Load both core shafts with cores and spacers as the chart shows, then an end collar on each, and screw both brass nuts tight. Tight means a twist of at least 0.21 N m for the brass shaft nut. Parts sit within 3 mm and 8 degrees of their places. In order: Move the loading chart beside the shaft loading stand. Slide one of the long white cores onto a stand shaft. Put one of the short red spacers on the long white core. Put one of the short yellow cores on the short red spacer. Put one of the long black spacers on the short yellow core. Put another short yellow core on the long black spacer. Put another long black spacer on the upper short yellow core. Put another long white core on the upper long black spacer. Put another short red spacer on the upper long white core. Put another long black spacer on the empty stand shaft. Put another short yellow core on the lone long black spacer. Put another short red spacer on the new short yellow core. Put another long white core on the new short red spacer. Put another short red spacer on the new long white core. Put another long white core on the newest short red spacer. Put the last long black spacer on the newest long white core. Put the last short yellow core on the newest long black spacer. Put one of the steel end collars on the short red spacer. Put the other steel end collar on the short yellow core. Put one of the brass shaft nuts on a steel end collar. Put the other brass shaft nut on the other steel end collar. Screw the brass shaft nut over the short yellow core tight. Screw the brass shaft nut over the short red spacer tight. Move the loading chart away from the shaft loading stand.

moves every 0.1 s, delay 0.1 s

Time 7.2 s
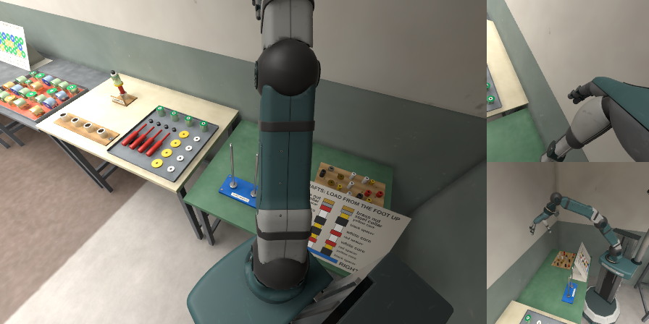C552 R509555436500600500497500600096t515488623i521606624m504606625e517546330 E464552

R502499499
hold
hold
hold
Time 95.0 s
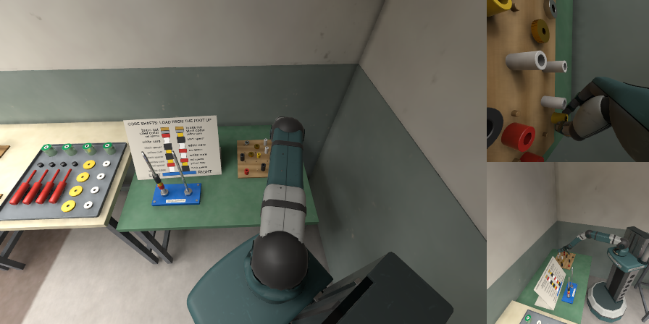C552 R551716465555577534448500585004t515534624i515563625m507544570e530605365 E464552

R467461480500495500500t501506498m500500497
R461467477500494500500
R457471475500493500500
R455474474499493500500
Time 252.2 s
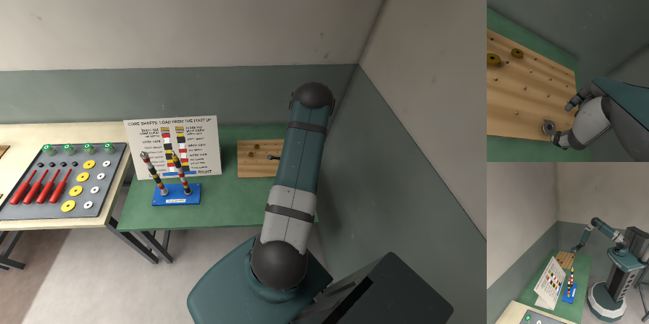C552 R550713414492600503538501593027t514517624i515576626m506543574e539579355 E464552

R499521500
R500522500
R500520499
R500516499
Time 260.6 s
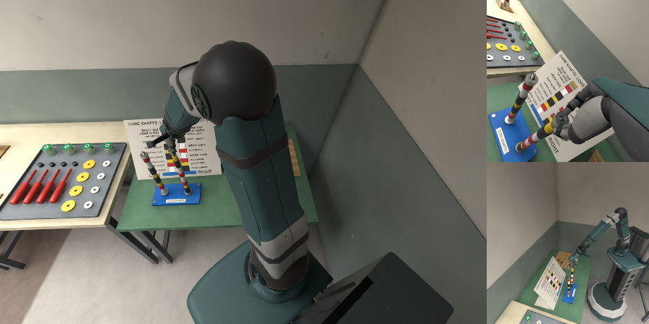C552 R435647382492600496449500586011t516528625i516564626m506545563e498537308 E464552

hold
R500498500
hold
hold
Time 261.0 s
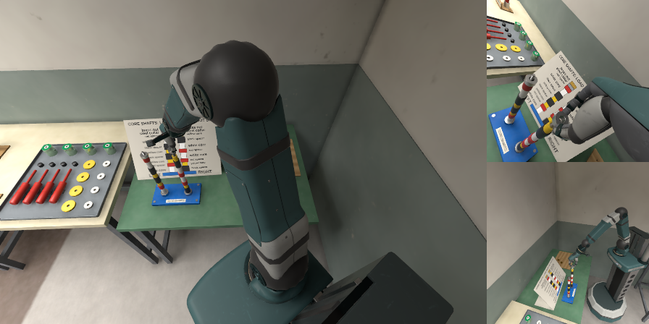C552 R435646381492600496449500586011t516528625i516564626m506545563e498537307 E464552

hold
R501501501
R501502502500500499500
R500503502
R500504501
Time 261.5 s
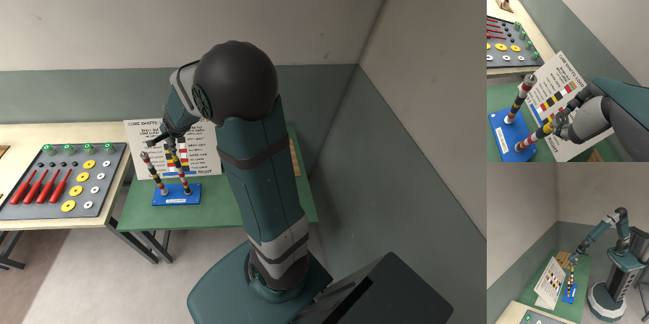C552 R435646382493600496449500586011t516528625i516564626m506545563e498537308 E464552

R500504500
R501504500
hold
R500501500
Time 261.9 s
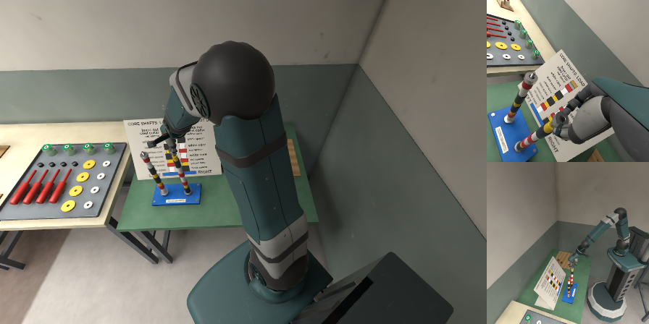C552 R436648382493600496449500586011t516528625i516564626m506545563e497538309 E464552

hold
hold
R500505500
R500510500
R500513500
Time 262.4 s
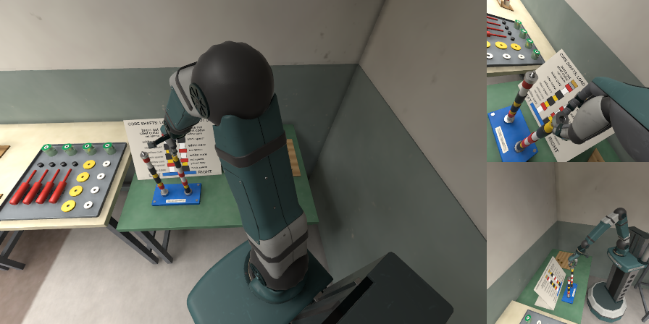C552 R435650382493600495449500586011t516528625i516564626m506545563e496538310 E464552

R500512500
hold
hold
hold
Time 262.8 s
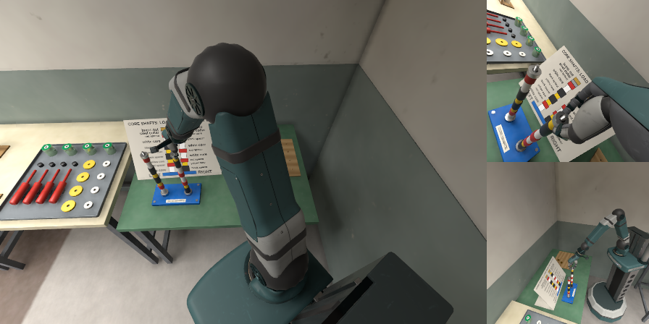C552 R435653382493600496449500586011t516529625i516564626m506545563e495539311 E464552

R501501500t500507498i501492498
Rt500499500i500499500
Rt500498500i500502500
R503500501500501500500t500496500i500504500
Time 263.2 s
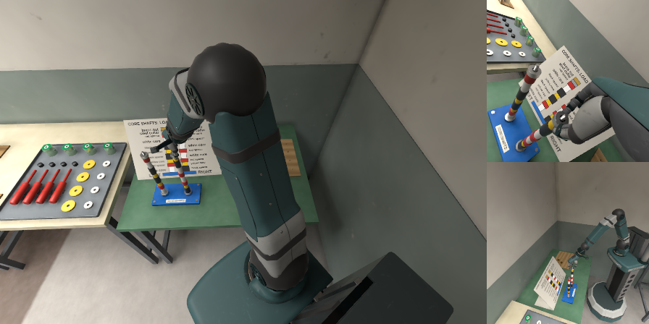C552 R436653382493600496449500586013t517527625i516565626m506545563e495539312 E464552

R511501506500503500500t499490500i500510500m500500502
R519503512500505500500t499490500i500512499m500499506
R528510519500506499500i500508500
R534519524501506498500i500503500m500500506
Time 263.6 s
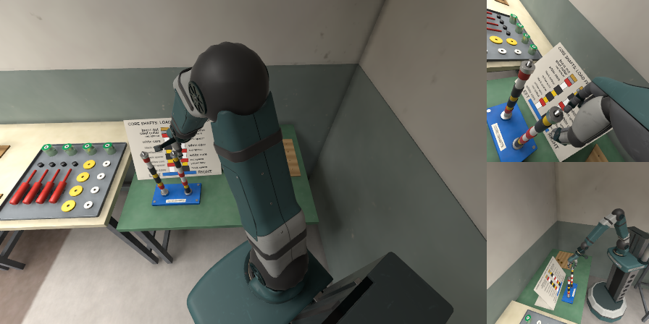C552 R441654386493600496453500588027t516518625i516576626m506545566e496540314 E464552

R536527527502505497500t500499500m500500505
R537531527502505497500m500499505
R537533527502504497500
R536533527502503496500
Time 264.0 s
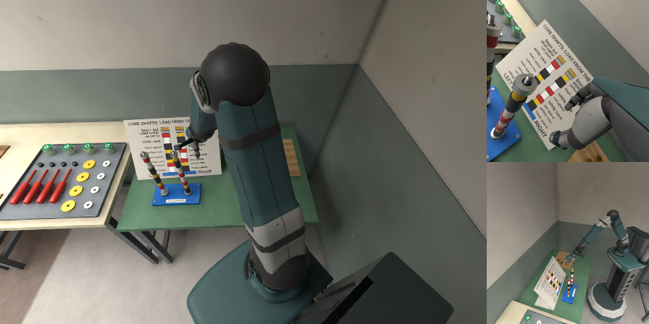C552 R455666396496600498460500592029t515516625i516577626m506544573e497546325 E464552

R536534528503503496500m500500501
R536534528503502496500
R535533528502502495500
R536533529502502495500
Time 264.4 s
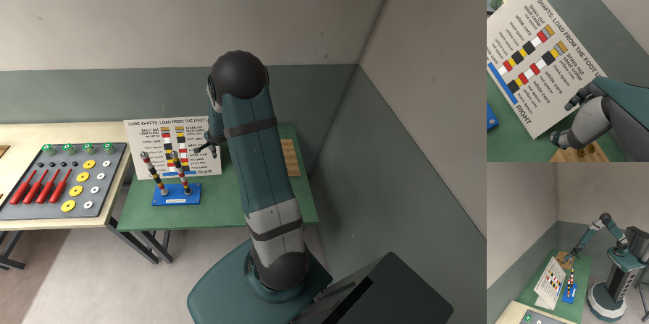C552 R470680408502600501464500593029t515516625i516577626m506544574e499555338 E464552

R536532530502502495500
R536531530502502495500
R536529530502502496500
R536529530502502496500
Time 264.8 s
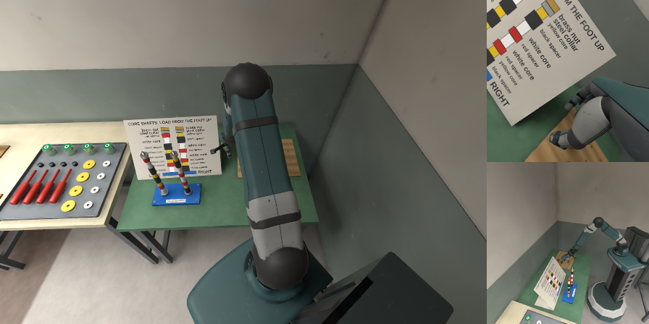C552 R484694420509600503466500594029t515516625i516577626m506544574e503567350 E464552

R537527530502502496500
R537526530502502496500
R537524529502502496500
R535522527501503497500
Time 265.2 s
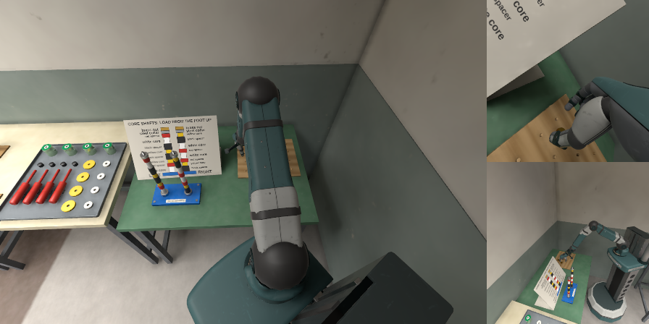C552 R499705433515599504469500595029t515516625i516577626m506544574e510580358 E464552

R528518522501503498500
R520513516501503499500
R511507508
hold
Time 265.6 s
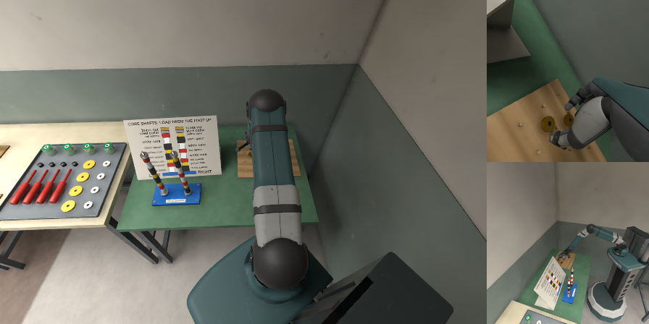C552 R509712442517598504473501596029t515516625i516577626m506544574e514588362 E464552

hold
hold
R500512501
R499524501
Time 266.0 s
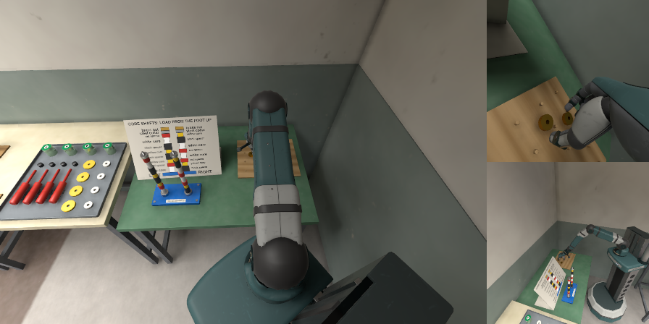C552 R510714442517598505473500596029t515516625i516577626m506544574e514590362 E464552

R499529501
R499524501500500500500
R499514500
hold
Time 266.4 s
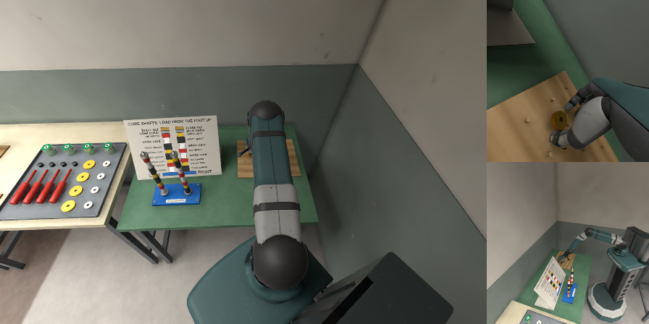C552 R510724442517598504473501596029t515516625i516577626m506544574e514598364 E464552

hold
hold
R500500500t500506500i500494500
hold
R500501500i500494500
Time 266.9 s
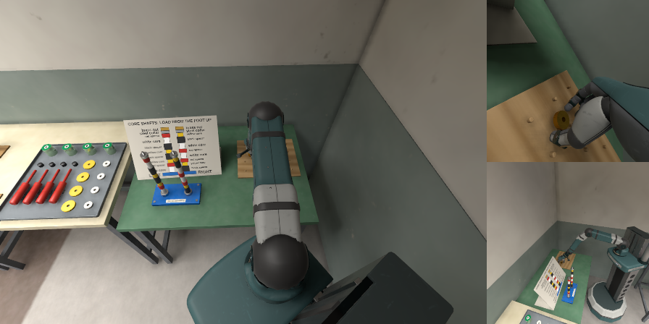C552 R509724442517598504473500596023t515520625i516573626m506544574e514598364 E464552

Rt500505500i500493500
Rt500505500i500493500
Rt500505500i500493500
Rt500505500
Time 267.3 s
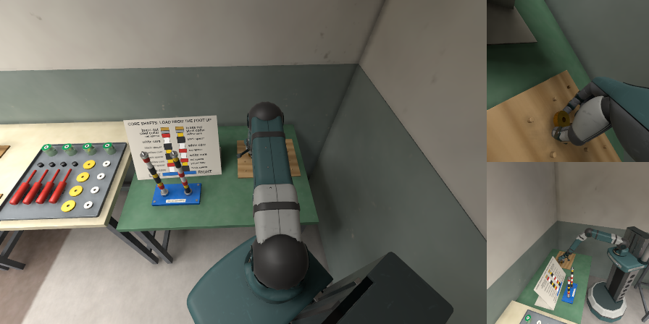C552 R509724442517598504473500596015t516525625i516567626m506544574e514598364 E464552

Rt500504499i500495498
Rt500509498i501490497m500500497
Rt501513496i502486495
Rt501514496m500500497
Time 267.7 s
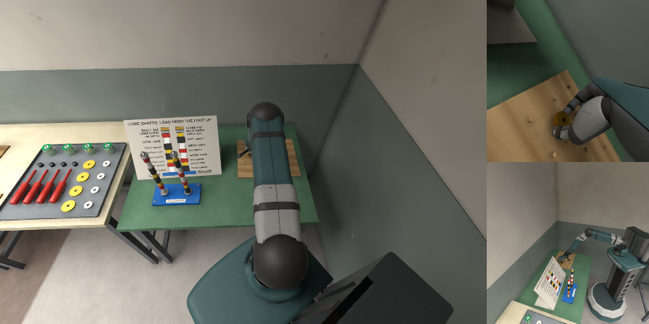C552 R509724442517598504473500596014t516526625i515565625m506544572e514598364 E464552

Rt501514496i502485496m500500497
Ri502486496m500500497
Rm500500497
hold
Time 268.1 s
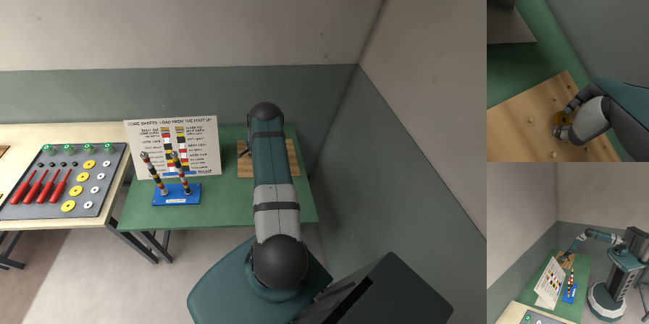C552 R509724442517598504473500596013t516526624i516565625m506544568e514598364 E464552

Rm500500497
hold
hold
Rm500500497
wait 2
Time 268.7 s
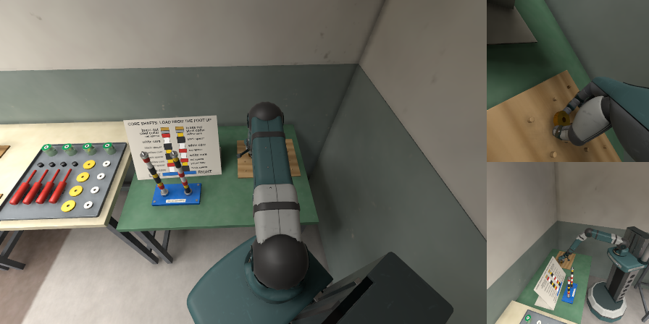C552 R509724442517598504473500596013t516526624i516565625m507544564e514598364 E464552

R500489500m500501499
R499479500
R495470497500499500500
R489466493500498500500
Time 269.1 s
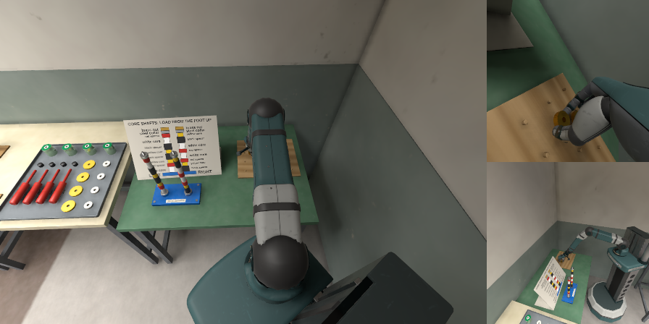C552 R509717442517598505473500596014t516526624i516565625m507545563e514592363 E464552

R483465490500497500500
R480468488499496500500
R478470487499496500500
R477471486500495500500
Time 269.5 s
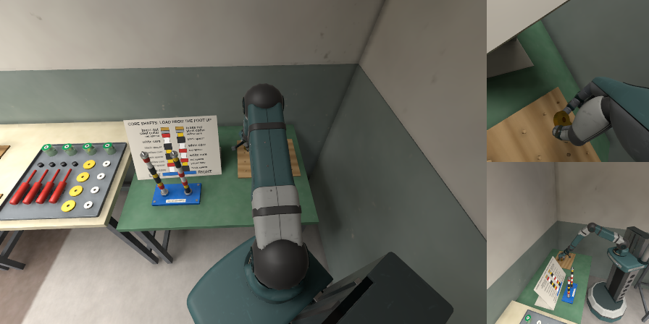C552 R501703437517598506468500595014t516526624i516565625m507545563e510579357 E464552

R475473485500495500500
R474474484499495500500
R473475484499495500500
R472475484500494500500
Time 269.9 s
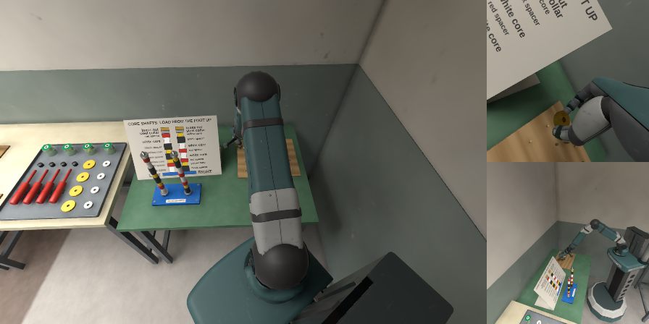C552 R491692431516598507461500592014t516526624i516565625m507545563e506568351 E464552

R472475484500494500500
R471476484499494500500
R471477483499494500500
R471477483499494500500
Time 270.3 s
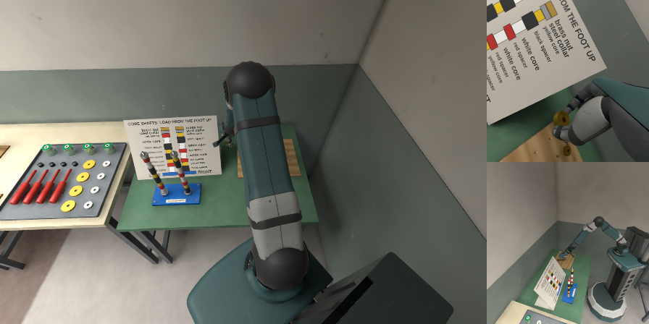C552 R479682424516598508453500588014t516526624i516565625m507545563e501560343 E464552

R471477483500494500500
R470477483500494500500
R470478483500494500500
R470478482499494500500
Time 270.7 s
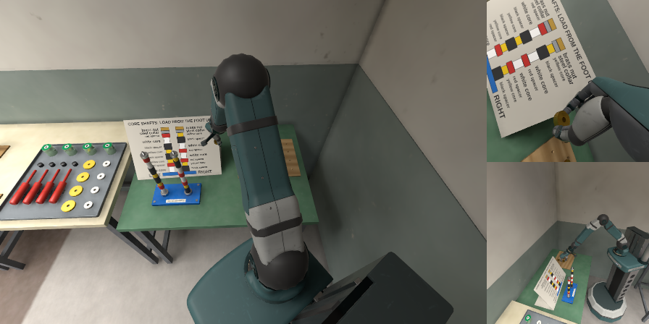C552 R467672417515598510445500583014t516526624i516565625m507545563e498553336 E464552

R469479481499494500500
R469479482500493500500
R469479482500493500500
R469479481500493500500
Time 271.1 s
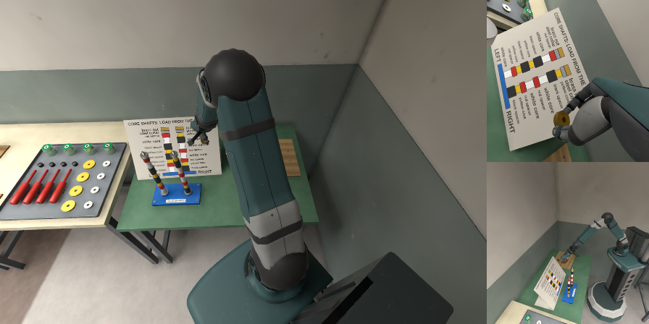C552 R455663409514598511437500578014t516526624i516565625m507545563e495548328 E464552

R468480481500493500500
R468481482500493500500
R468481482499493500500
R469481481499493500500
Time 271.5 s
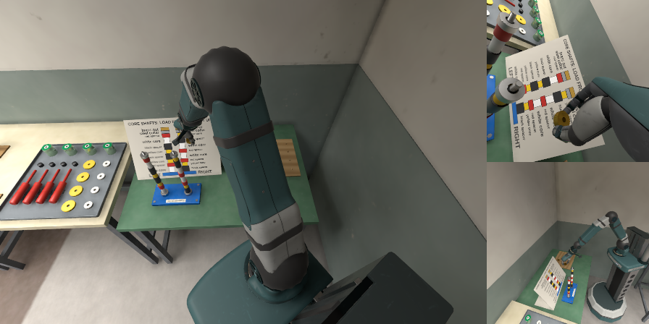C552 R442655402513598512429501570014t516526624i516565625m507545563e493544321 E464552

R468482480500493501500
R468483480500493501500
R467484480500493500500
R467484481500493500500
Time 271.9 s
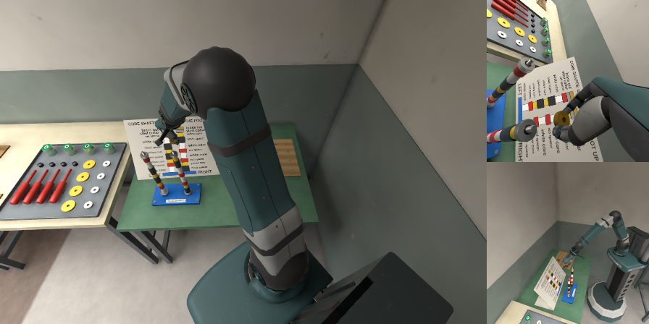C552 R429648394512598514422500563014t516526624i516565625m507545563e491542316 E464552

R467486480500493500500
R467488480500493500500
R466492480500493500500
R467497480500493500500
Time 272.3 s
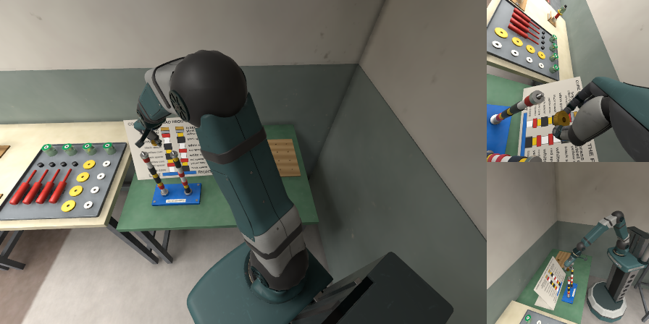C552 R416643386510598515416500554014t516526624i516565625m507545563e488542312 E464552

R473503483500495500500
R481506488500496500500
R490504494
R496501497
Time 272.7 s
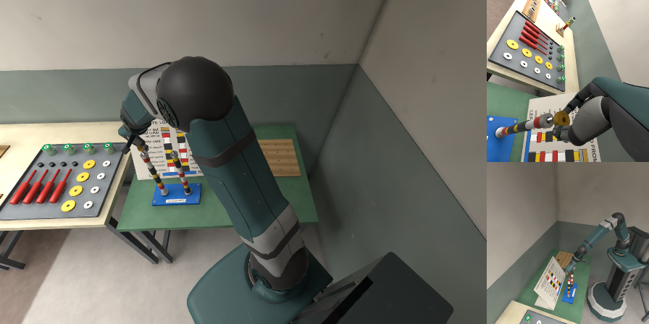C552 R408644381509598515413501549014t516526624i516565625m507545563e484544312 E464552

hold
hold
hold
R500502500
R500504499
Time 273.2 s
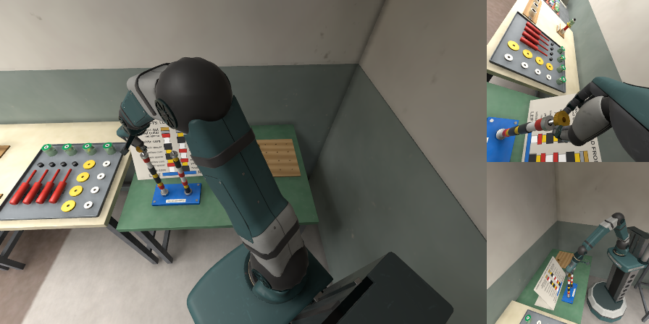C552 R407644381509598515413500549014t516526624i516565625m507545563e484544312 E464552

R500505499
R500505500500500500500
R500505500
R500505500
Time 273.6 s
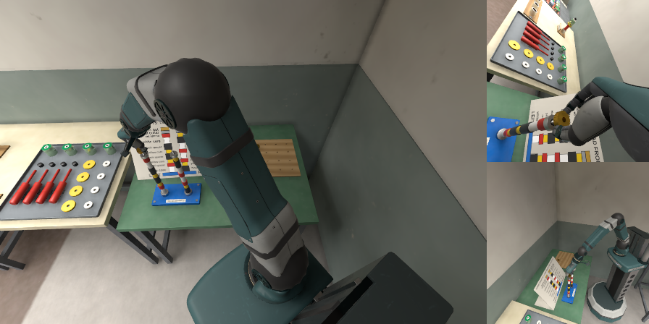C552 R407647380509598515413500549014t516526624i516565625m507545563e483544313 E464552

R500500500
hold
hold
hold
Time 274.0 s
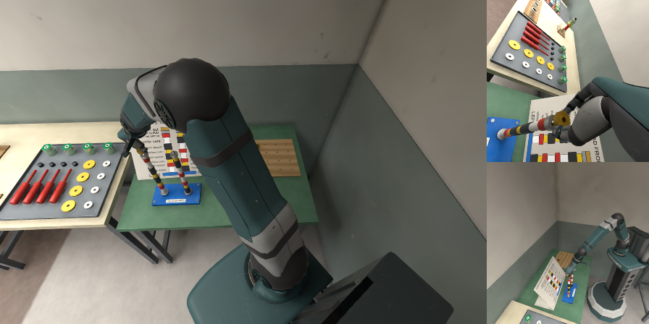C552 R407647380509598515413500549014t516526624i516564625m507545563e483544313 E464552

hold
hold
R500497500
R500495500
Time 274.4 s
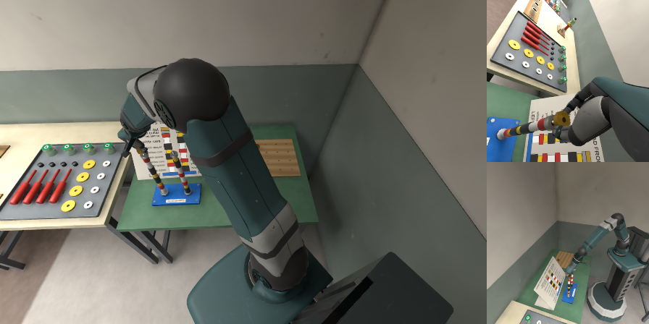C552 R407646380509598515413500549014t516526624i516565625m507545563e483544312 E464552

hold
hold
hold
hold
R500502501
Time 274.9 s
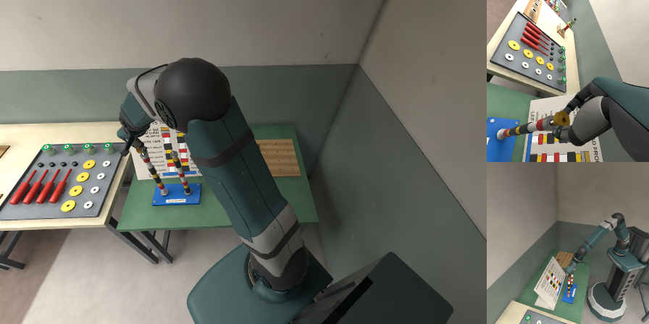C552 R407645380509598515413500549014t516526624i516564625m507545563e484544312 E464552

R500504501500501500500
R500505501
R500505500
R500505500
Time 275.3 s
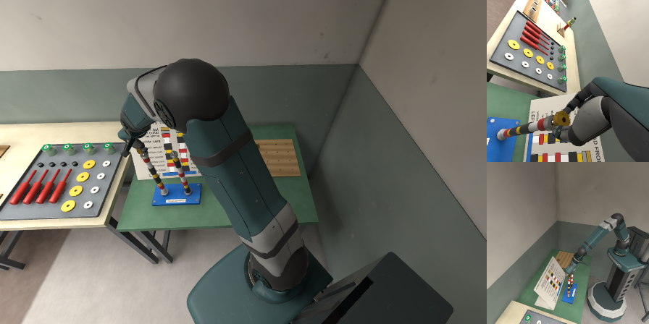C552 R407647381509598515413500549014t516526624i516564625m507545563e483545313 E464552

R500505500500500500500
R500504500
hold
hold
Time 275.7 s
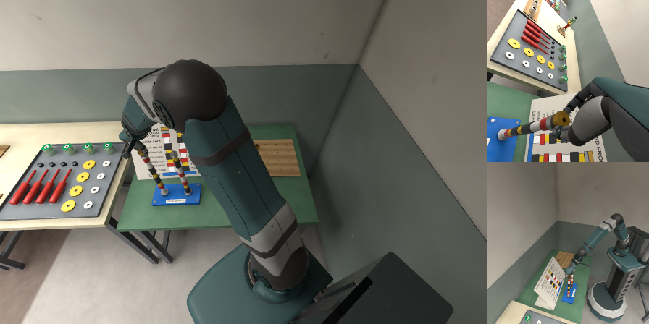C552 R407649381509598515413500549014t516526624i515565626m507545563e482545314 E464552

R501500500t500511498i501490498
R501500501t500504499i500496499
Rt500499500i500501500
R502500503500501500500t500496500i500503500
R507500511500503500500t500495500i500505500
R513501521500505500500t500491500i500510500m500499505
R522503532499510502500t500495500i500508500m500498507
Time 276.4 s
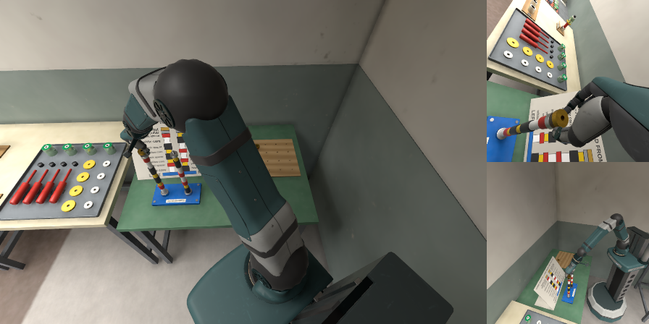C552 R409649384509599515414500552020t516522624i515570626m507545563e483546315 E464552

R532506539498514504500m500498508
R539509539498517505500i500501500m500500506
R542512535498518506500m500501504
R543514530498518506500
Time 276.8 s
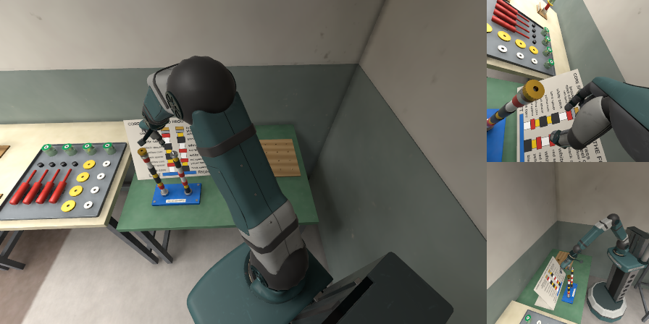C552 R422652399506599510427498568027t515518624i515576626m507543572e487547322 E464552

R543517526498518506500
R543519522498518507500m500500501
R543520519498518507500
R542521518498518507500
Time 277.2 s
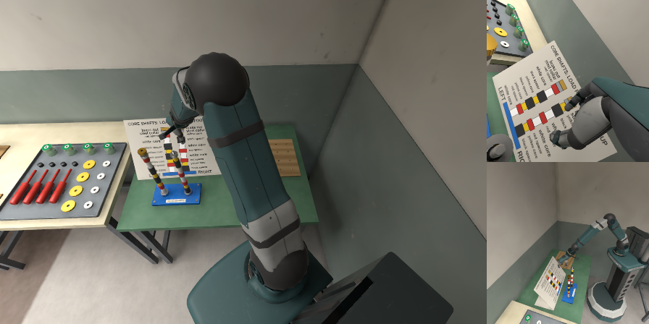C552 R439659408498600506448494585027t515518624i515576626m507544574e491549328 E464552

R542522517498518507500
R541524516499518508500
R540524515499517508500
R540525514499517508500
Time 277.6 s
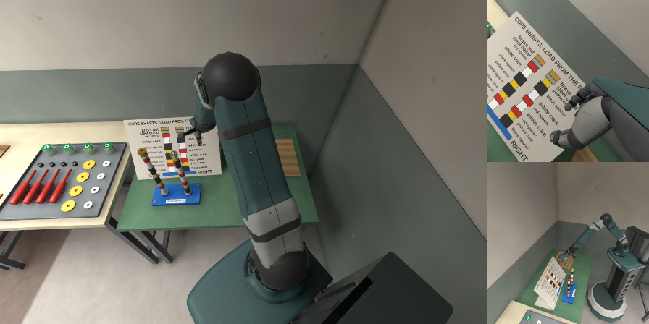C552 R455669415488599504473492596027t515518624i515576626m507544574e496553335 E464552

R540525514499517508500
R539526515499517508500
R538526516500517509500
R539527518500518509500
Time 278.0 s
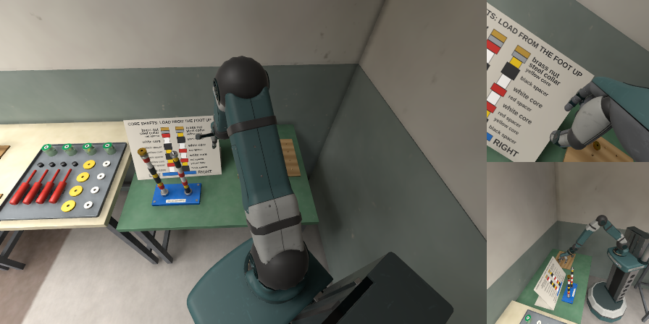C552 R470680422477597507498493600027t515518624i515576626m507544574e501560343 E464552

R539528519500517509500
R540528520500517509500
R540529520501517509500
R541529522501517509500
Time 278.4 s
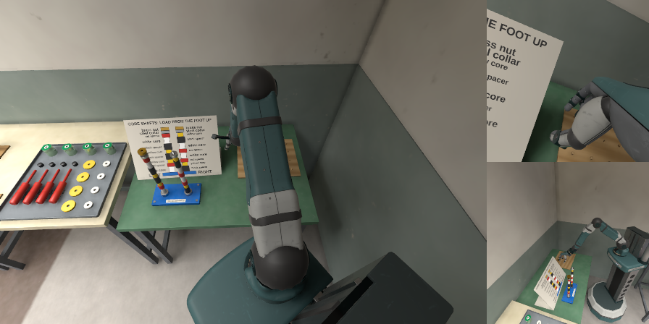C552 R485691430467593514525495597027t515518624i515576626m507544574e507570352 E464552

R543530525501517509500
R544530528502517508500
R544529529502516508500
R544526528502514507500
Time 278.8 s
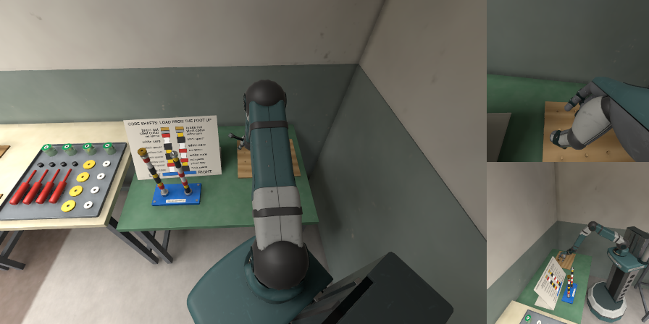C552 R502704441459588524548498588027t515518624i515576626m507544574e515584360 E464552

R542523526502512505500
R535517522501509503500
R525511516501505501500
R514505508501502500500
